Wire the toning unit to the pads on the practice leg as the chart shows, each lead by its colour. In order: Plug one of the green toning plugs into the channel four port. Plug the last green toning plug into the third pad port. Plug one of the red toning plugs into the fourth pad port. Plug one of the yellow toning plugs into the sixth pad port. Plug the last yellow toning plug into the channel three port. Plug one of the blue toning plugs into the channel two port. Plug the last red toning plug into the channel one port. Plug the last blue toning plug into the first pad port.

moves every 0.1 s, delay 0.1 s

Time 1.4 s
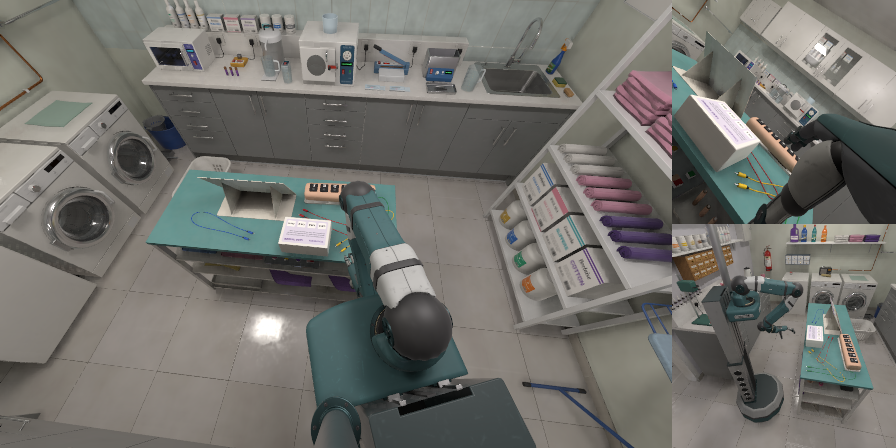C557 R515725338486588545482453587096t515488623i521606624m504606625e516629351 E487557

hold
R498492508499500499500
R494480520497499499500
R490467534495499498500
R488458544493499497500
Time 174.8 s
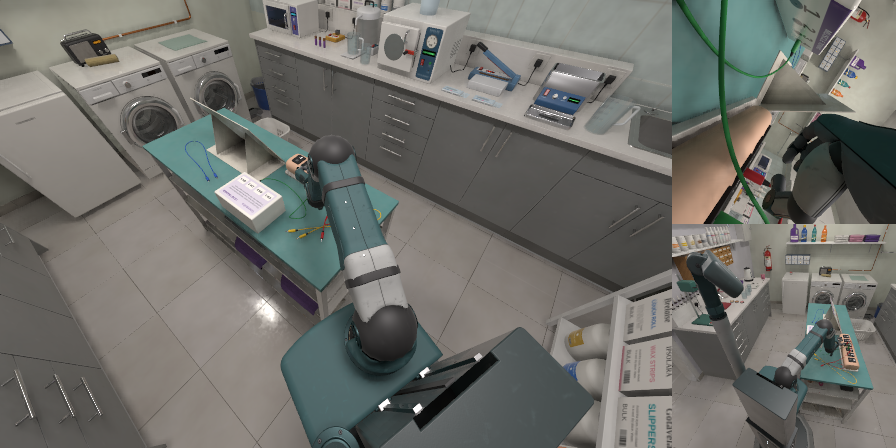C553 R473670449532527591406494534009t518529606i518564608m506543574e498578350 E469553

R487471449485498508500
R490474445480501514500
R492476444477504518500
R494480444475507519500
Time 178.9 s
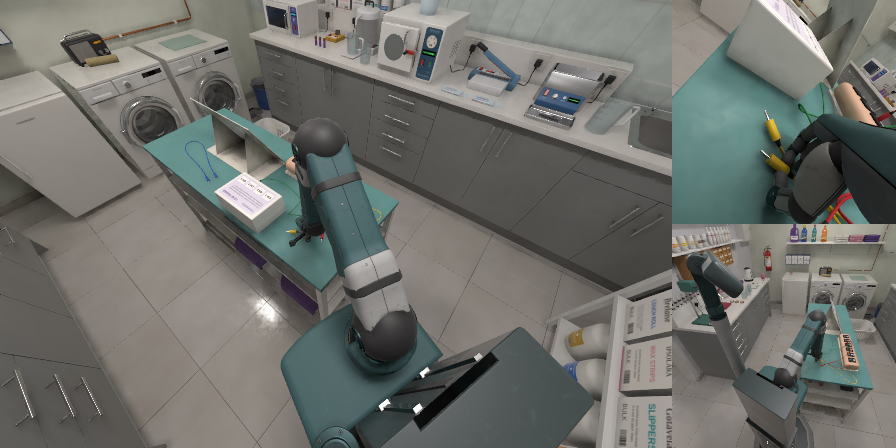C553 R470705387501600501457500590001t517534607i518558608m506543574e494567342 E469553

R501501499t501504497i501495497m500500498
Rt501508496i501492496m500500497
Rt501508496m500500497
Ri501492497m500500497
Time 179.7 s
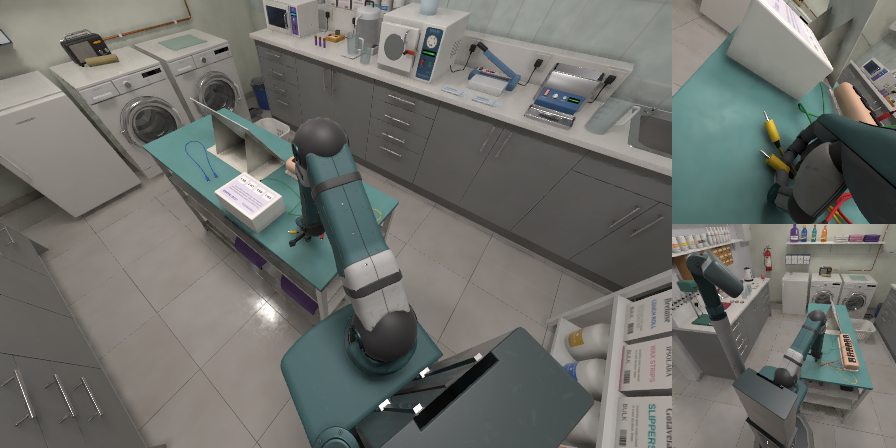C553 R470705387500600500459500591000t518536606i519557607m507543568e494567342 E469553

R502500500495521514500t501508497m500500497
R502501500496523516500
R502501500497523517500
R501501500498521517500m500501498
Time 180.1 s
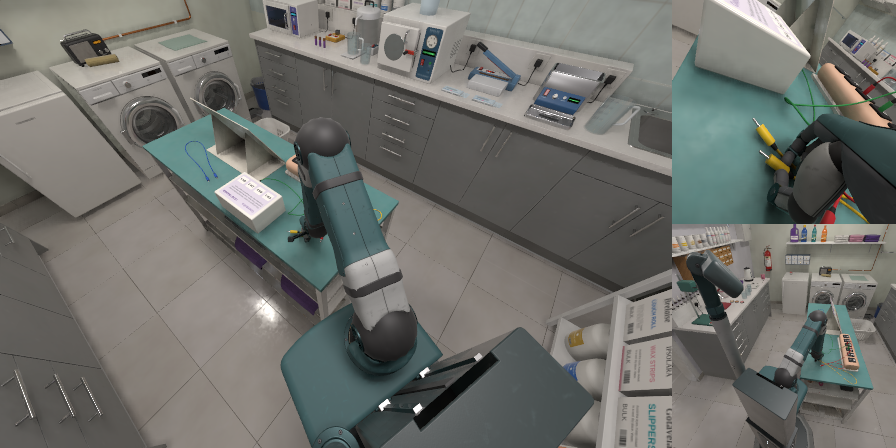C553 R470705387481598497485500599000t518535606i519556608m507543565e495568343 E469553

R501500499499516513500
R501498500500508507500
R500494500
R499489500
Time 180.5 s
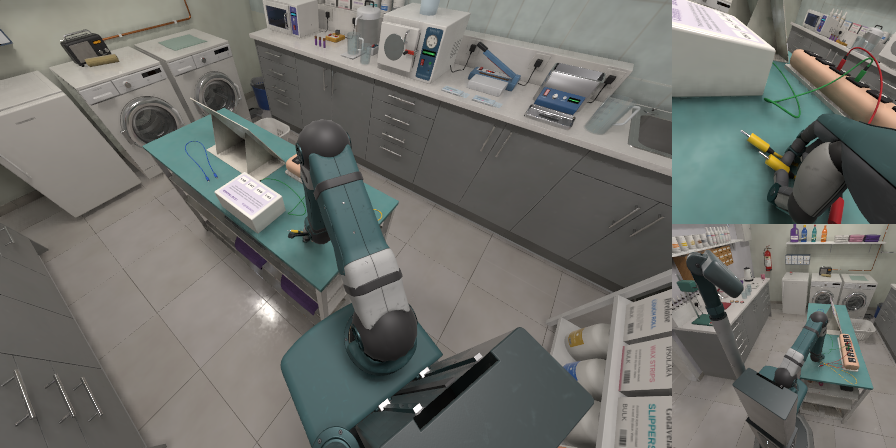C553 R469704387466594501503500600000t518536606i518557608m507544563e495569343 E469553

R499485499
R499483499
R500486500
R500492500
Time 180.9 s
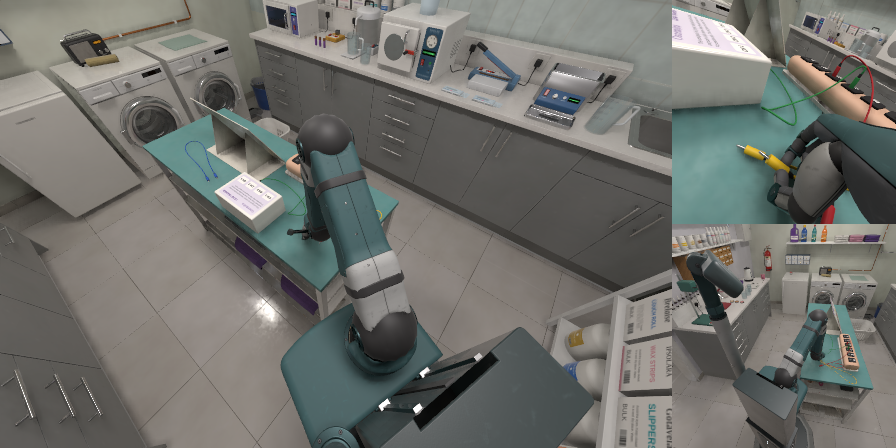C553 R469698386466594501503500600000t518536606i518557608m507544563e497563340 E469553

hold
hold
hold
hold
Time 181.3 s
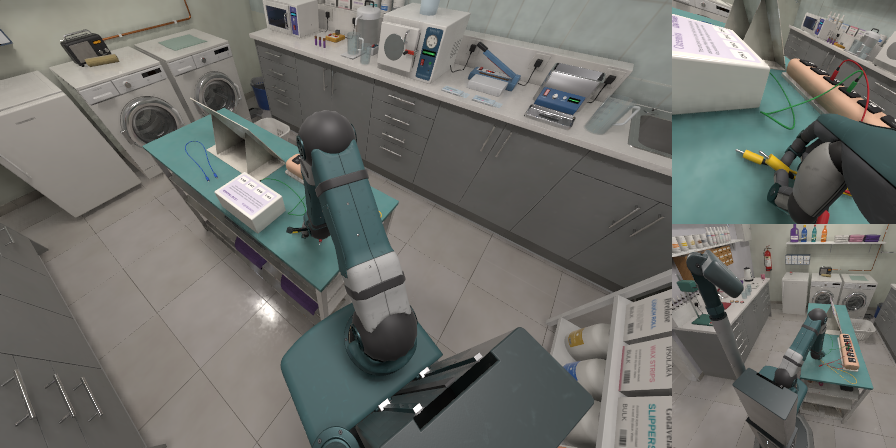C553 R469697386466594501503500600000t518536606i518557608m507544563e497563339 E469553

R499487502502497498500
R498472503505493496500t501507496
R497457503508490494500
R495450503510488493500
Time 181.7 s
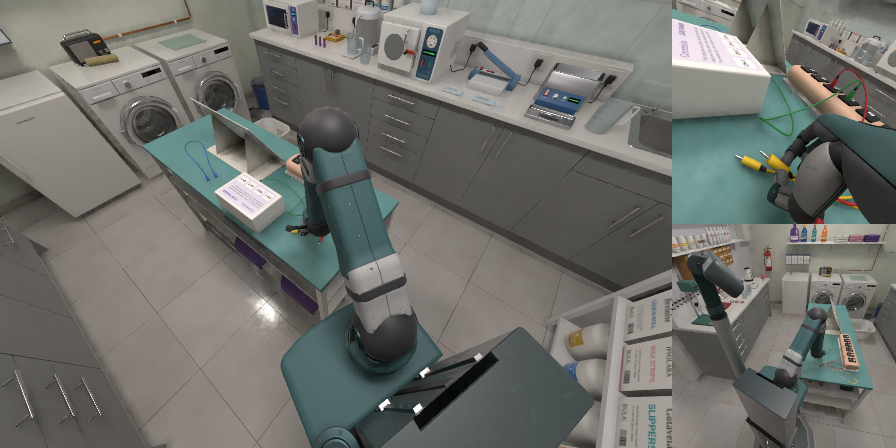C553 R469687388470595505495494600000t518536606i518557608m507544563e499556333 E469553

R494448504511486491500
R492449505511485490500
R491450506512484488500
R490449507513483487500
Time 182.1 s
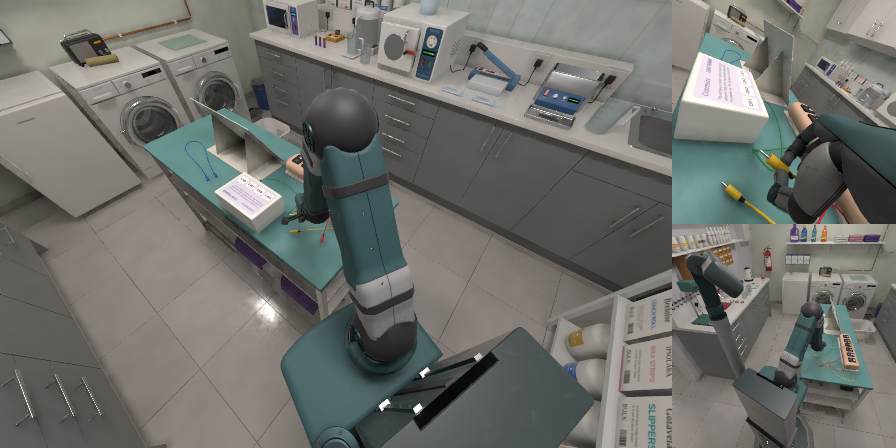C553 R466666390482597515472480594000t518535606i518556608m507544563e504543318 E469553

R490448507513483486500
R490447508514483486500
R490449511515483485500
R491455516517483483500
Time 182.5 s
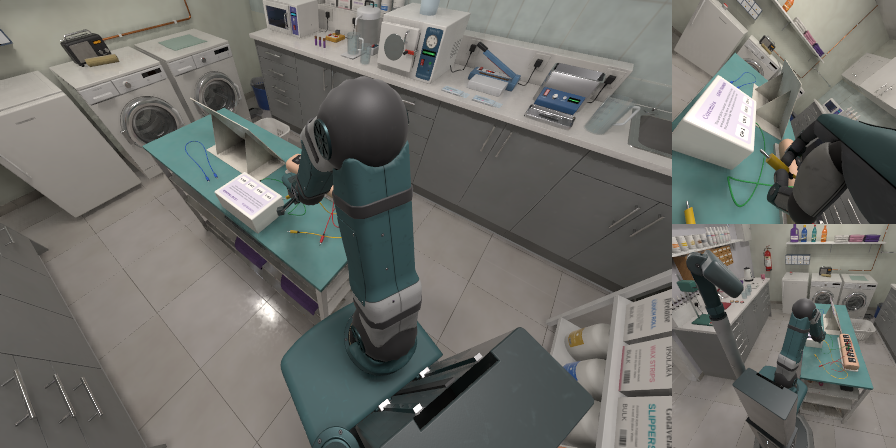C553 R463645394496595532445471579000t518536606i518556608m507544563e509536305 E469553

R491462526518483482500
R491471535520485482500
R491482543520487483500
R491492547520489484500
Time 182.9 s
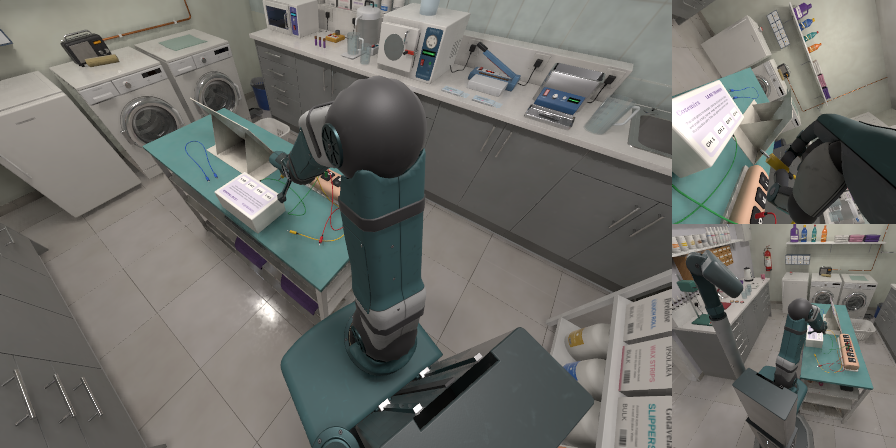C553 R460631409510582557423470556000t518536606i518556608m507544563e509537306 E469553

R492498549519491485500
R493502550519493486500
R494504550519494486500
R494505551519494485500
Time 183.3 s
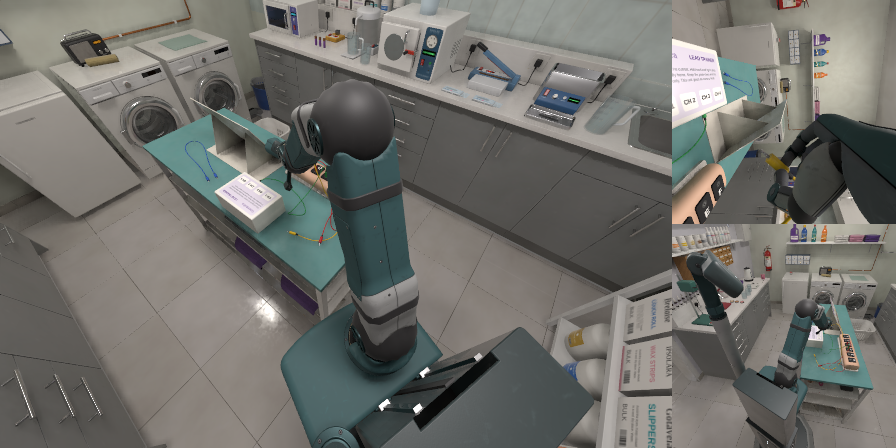C553 R457630427517564575412474541000t518536606i518556608m507544563e503545320 E469553

R493508551519495486500
R493511550518496487500
R496516549517498488500
R499519548516499489500
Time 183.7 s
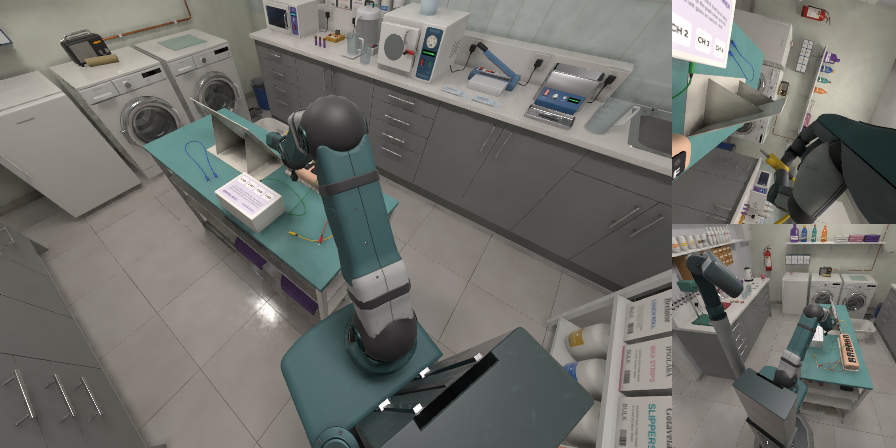C553 R455633449522539589406484530000t518536606i518556608m507544563e498558335 E469553

R502522546515500491500
R502524545514501492500
R501528544513501492500
R499532542513501493500
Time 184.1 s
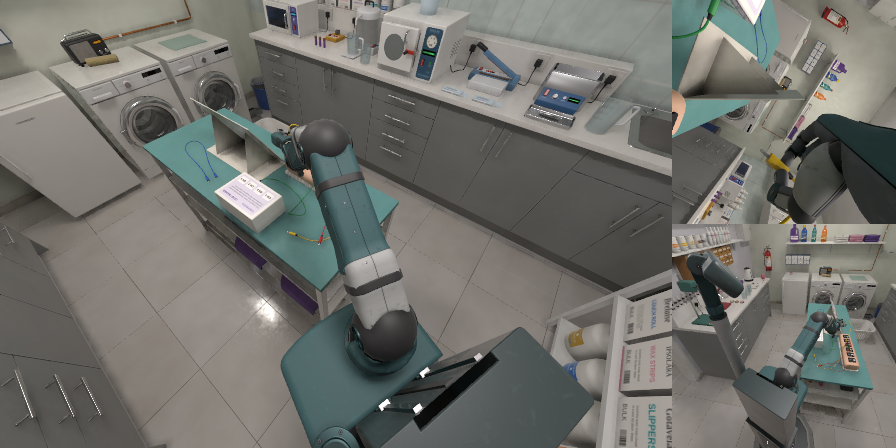C553 R456640468526517595404491528000t518536606i518556608m507544563e495577349 E469553

R498535535510501494500
R499536526508501496500
R500531514
R500526505502500499500
